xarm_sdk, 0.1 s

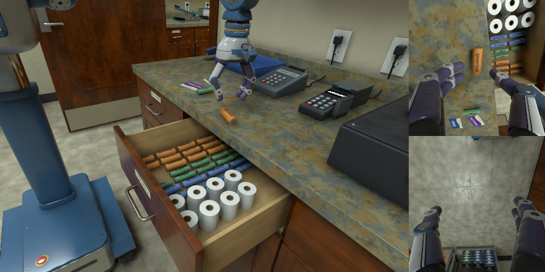R 659 -225 235, 0 0 -100, 0 100 0, 126, tips 0 -75 146, 12 74 147, -12 74 147. L 570 535 273, 0 -1 -100, -24 -97 1, 45, tips 0 32 146, 12 -30 147, -12 -30 147. Camera 1020 143 503, -70 48 -52, 55 83 3
right.set_servo_cartesian([658.5, -225.1, 234.8, 180.0, -0.2, 180.0])
right.set_gripper_position(850)
right.move_thumb(0.0, -74.9, 145.6)
right.move_index(11.5, 73.6, 146.7)
right.move_middle(-11.5, 73.6, 146.7)
left.set_servo_cartesian([570.3, 534.6, 272.6, 179.6, 0.1, -13.8])
left.set_gripper_position(303)
left.move_thumb(0.0, 31.6, 145.7)
left.move_index(11.5, -30.4, 146.9)
left.move_middle(-11.5, -30.4, 146.9)

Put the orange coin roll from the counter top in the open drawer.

right.set_servo_cartesian([658.9, -225.0, 234.6, 180.0, -0.1, 180.0])
left.set_servo_cartesian([570.8, 533.9, 265.5, 179.7, 0.0, -13.6])
left.set_gripper_position(264)
left.move_thumb(0.0, 27.6, 144.7)
left.move_index(11.5, -27.4, 145.9)
left.move_middle(-11.5, -27.4, 145.9)
